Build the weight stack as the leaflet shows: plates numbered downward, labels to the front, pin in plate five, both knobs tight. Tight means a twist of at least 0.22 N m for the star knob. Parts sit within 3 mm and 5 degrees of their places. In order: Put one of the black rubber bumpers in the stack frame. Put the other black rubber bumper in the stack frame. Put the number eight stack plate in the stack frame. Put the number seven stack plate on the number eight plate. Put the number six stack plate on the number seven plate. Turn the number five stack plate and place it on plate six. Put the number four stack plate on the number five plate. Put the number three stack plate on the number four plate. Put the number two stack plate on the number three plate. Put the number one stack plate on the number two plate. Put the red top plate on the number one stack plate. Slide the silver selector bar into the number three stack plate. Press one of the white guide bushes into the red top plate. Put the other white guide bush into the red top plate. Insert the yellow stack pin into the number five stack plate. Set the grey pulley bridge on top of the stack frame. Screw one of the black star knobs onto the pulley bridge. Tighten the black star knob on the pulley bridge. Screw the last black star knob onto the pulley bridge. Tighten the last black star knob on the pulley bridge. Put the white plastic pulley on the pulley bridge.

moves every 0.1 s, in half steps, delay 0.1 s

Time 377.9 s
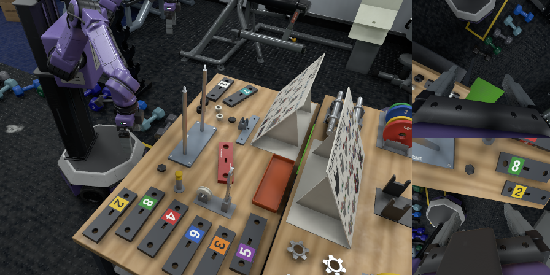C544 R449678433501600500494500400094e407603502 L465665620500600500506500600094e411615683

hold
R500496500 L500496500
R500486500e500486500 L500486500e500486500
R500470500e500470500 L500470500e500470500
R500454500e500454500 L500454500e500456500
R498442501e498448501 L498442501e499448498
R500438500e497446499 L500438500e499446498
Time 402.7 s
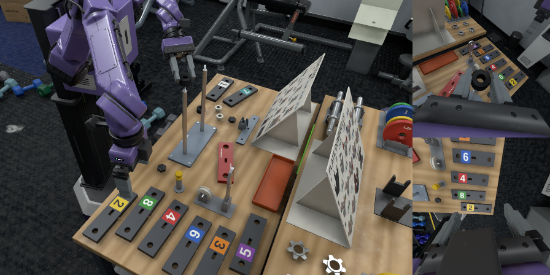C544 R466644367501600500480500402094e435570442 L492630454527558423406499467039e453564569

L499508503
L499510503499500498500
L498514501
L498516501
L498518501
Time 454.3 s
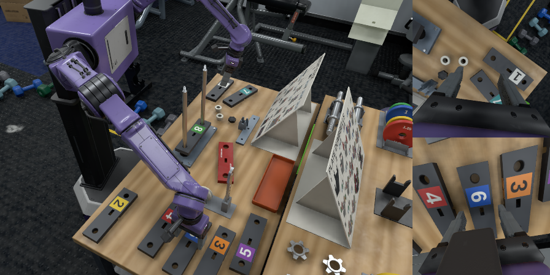C544 R499712364500600501588500453070e442614407 L529688544475597500511502599073e478586560

L515508510494544497500
L515510510495544496500
L515508510494544497500
L515510510494544497500
L517508509495544499500
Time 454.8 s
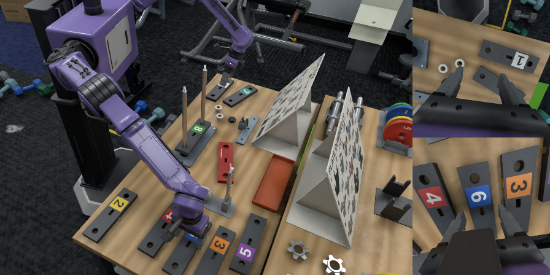C544 R499712364500600501588500453070e442614407 L532690546478597504544506590073e480588563

L517510509496544498500
L517508509495544496500
L515510510494544497500
L516508512494544497500
L516510512494544497500
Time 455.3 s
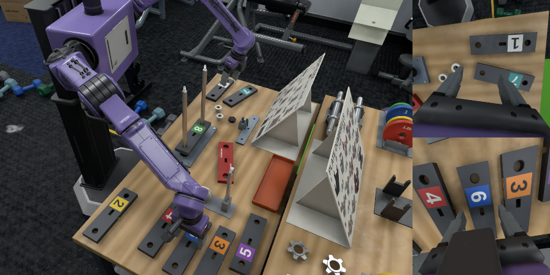C544 R499712364500600501588500453070e442614407 L536692549482598507572509569073e482589566

L517508509494544497500
L516508507495544499500
L515508510495544499500
L515510510495544496500
L515510510495544496500
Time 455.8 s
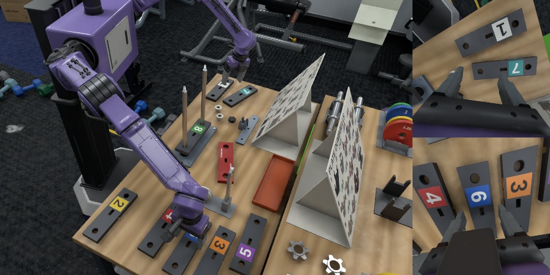C544 R499712364500600501588500453070e442614407 L540694551485599508590510543073e484591569

L517510509494544497500
L516510507494544497500
L516510507494542497500
L516510507494542497500
L517510509495544499500
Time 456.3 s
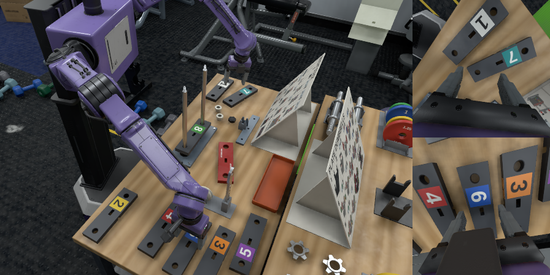C544 R499712364500600501588500453070e442614407 L544696552491599507599509510073e486592573

L517508509495544499500
L517508509495544496500
L515510510495544496500
L514510508494544497500
L514510508494544497500
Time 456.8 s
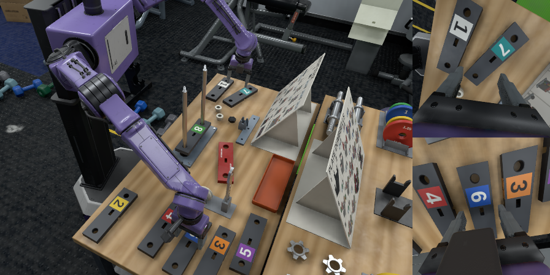C544 R499712364500600501588500453070e442614407 L548699554495600505596506472073e488595579

L516510507494542497500
L516510507494542497500
L516510507495542499500
L516514507495542499500
L513524506496534498500
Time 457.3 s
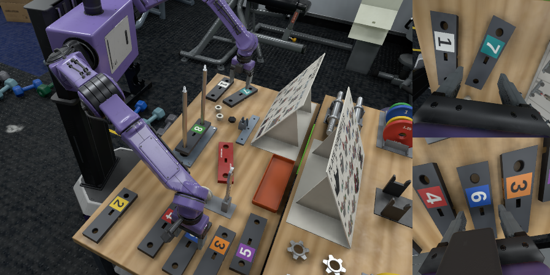C544 R499712364500600501588500453070e442614407 L551701556498600502583503445073e490597584

L509534504496526498500
L504542502497516499500
L503544501499510498500
L501538502
L500528500
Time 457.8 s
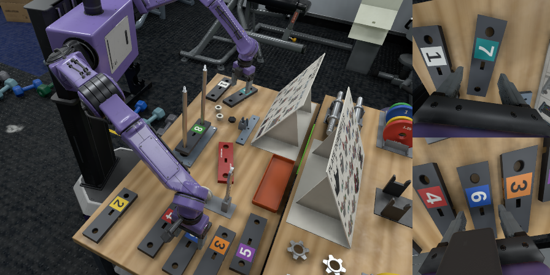C544 R499712364500600501588500453070e442614407 L553709556499600500571501429073e493604586

L500514500
hold
hold
hold
L500502500
L500504500
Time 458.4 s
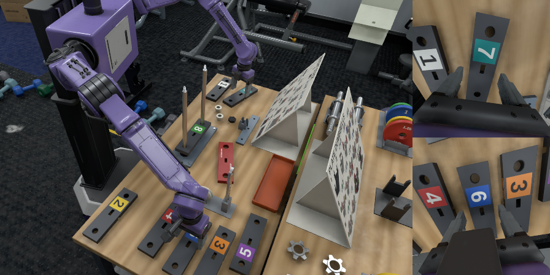C544 R499712364500600501588500453070e442614407 L553712556499600500571501429073e493605585

L502510499499498498500
L503516501
L503520501
L501522502
L500522500
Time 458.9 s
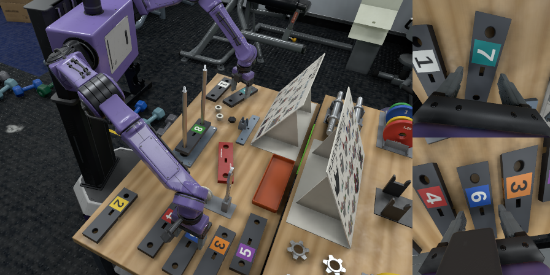C544 R499712364500600501588500453070e442614407 L554716556500600500571500430073e494608585

L498520501
L500514500
L500510500
L500506500
hold
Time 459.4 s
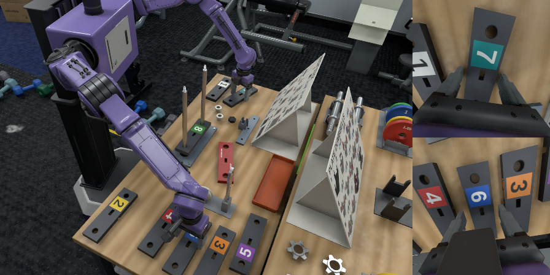C544 R499712364500600501588500453070e442614407 L554719556500600500571500430073e494610584

hold
hold
L500500500500500500460
L500500500500500500460
L500500500500500500460
L500500500500500500490
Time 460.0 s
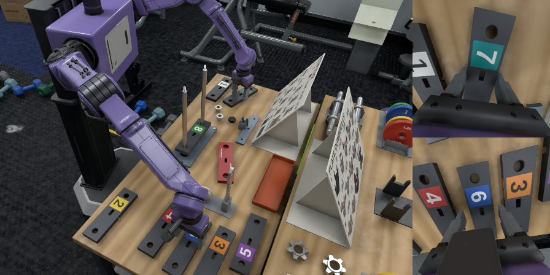C544 R499712364500600501588500453070e442614407 L553719556500600500571500430058e494610584

L500500500500500500490
L500500500500500500490
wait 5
Le501512527
Le503522546
Le505530557
Le503534554
Le502538552
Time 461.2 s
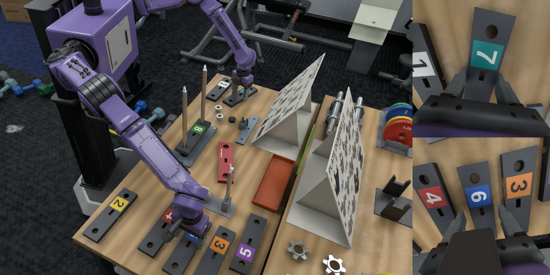C544 R499712364500600501588500453070e442614407 L553719556500600500571500430058e495614592

L500496500e499534542
L500492500
L500482500
L500468500
L498450497
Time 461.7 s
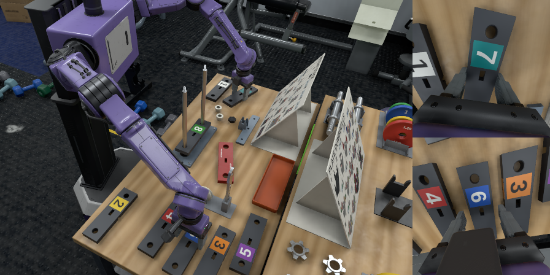C544 R500712364500600501588500453070e442614407 L553719557500600500571500430058e495618598

L496432493499498498500
L489412485499496498500
L485402478500494500500
L478396469500492500500
L471392461500488500500e481442499
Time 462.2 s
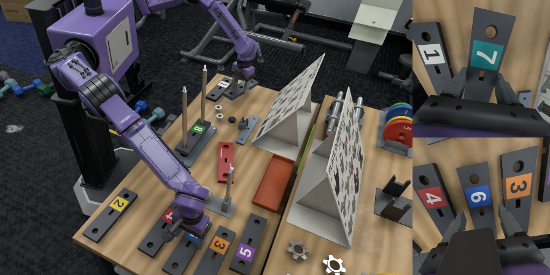C544 R500712364500600501588501453070e442614407 L552706555500600499573500431058e493610599

L466388457502488499500
L465384455502488499500
L465382455500488500500
L466382457500486500500
L466382457500486500500
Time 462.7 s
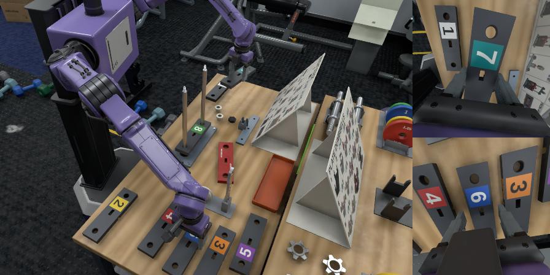C544 R500712364500600501588500453070e442614407 L546683546499600500579500439058e487597598

L466384457501486497500e470448485
L465384455501488497500
L464384456500488500500
L464384456500488500500
L465384455500486500500
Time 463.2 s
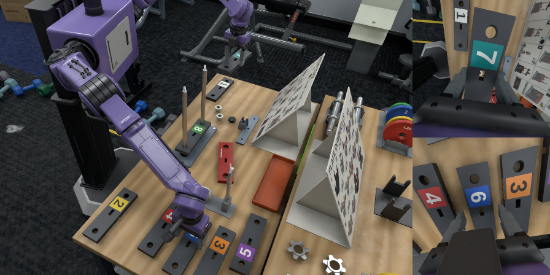C544 R500712364500600501588500453070e442614407 L539659537500600500585500447058e481585595

L463390452501488497500
L459400445499490498500
L453420434500492500500
L446440422500494500500
L439460413
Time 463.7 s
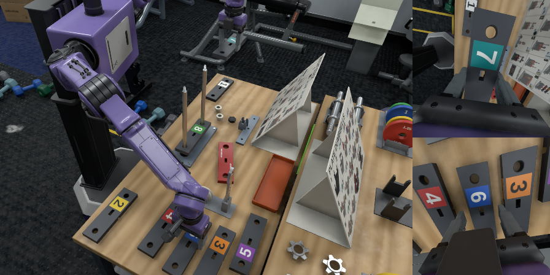C544 R500712364500600501588500453070e442614407 L529637524499600499590500456058e472575585

L434474404e484486444
L432480401
L432484401
L437486405
L440486410
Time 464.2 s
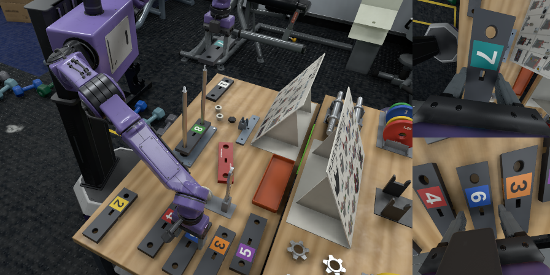C544 R500712364500600501588500453070e442614407 L516633502499600500590500457058e469573571

L447490420e488508442
L456492431
L465496442
L471494450
L473496453
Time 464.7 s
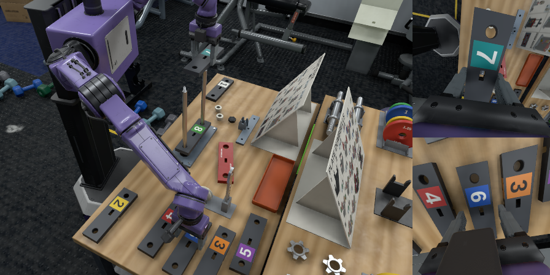C544 R500712363500600501588500453070e442614407 L506633486500600500590500457058e467575561

L474494455
L475496457
L478494462e498520469
L480494470
L485494478e510518485
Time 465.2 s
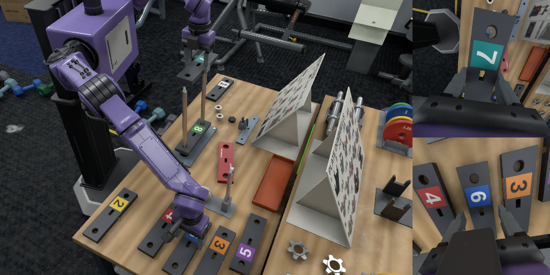C544 R500712363500600501588500453070e442614407 L501634476500600500590500457058e465578552

L491492489
L495492496
hold
hold
hold
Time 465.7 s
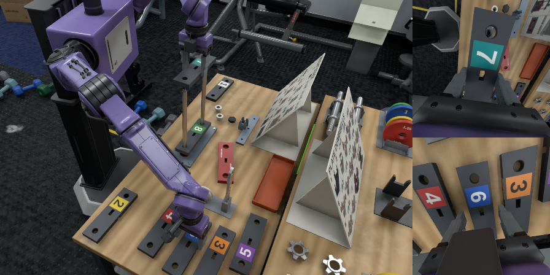C544 R500712363500600501588500453070e442614407 L499634472499600500590500457058e467581550

hold
L496490505
hold
hold
L497490502
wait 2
L497492502
L497494502502500499500
L497498502
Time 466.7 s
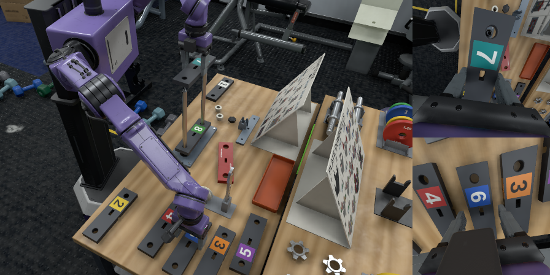C544 R500712363500600501588500453070e442614407 L499634472499600500590500457058e466581550

L498502501
L498506501501500497500
L498508501
L497510502
L498510504502500499500
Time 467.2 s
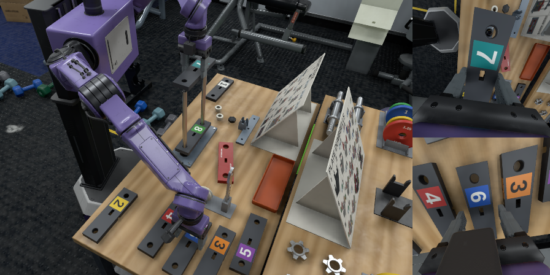C544 R500712363500600501588500453070e442614407 L499636472500600500590500457058e466581550

L498512504
L498512504
L497512502
L498510501
L498508501
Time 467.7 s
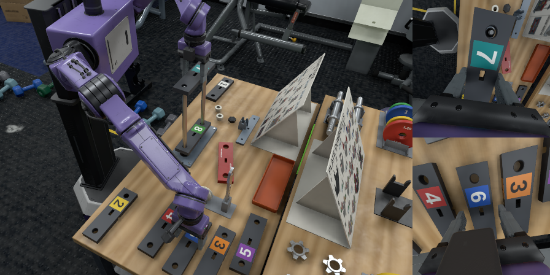C544 R500712363500600501588500453070e442614407 L499641472501600501590500457058e467582550

L498508501
L497504502
L498500504
hold
hold
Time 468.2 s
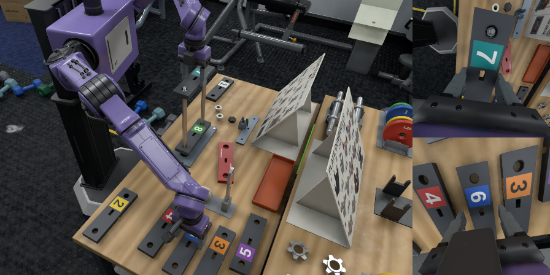C544 R500712363500600501588500453070e442614407 L499644472501600501590500457058e468582550

hold
L497494502
L496500500
L496508500499500498500
L497514502498500497500
L497520502497500495500
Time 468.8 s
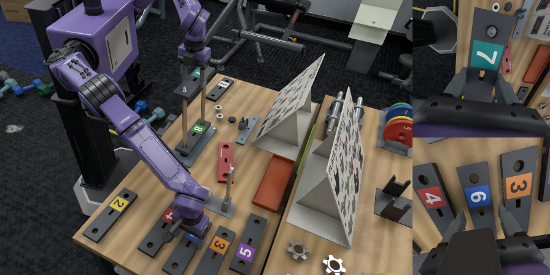C544 R500712363500600501588500453070e442614407 L499646472501600501590499457058e468582550

L496524500499500494500
L496526500499500494500
L496528500499500494500
L496530500497500495500
L494532501
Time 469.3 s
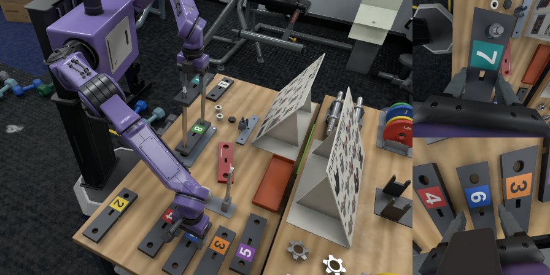C544 R500712364500600501588500453070e442614407 L499653472505600499590495457058e468582550

L494534501498500497500
L494534501e509510500
L494534501
L494534501
L494534501
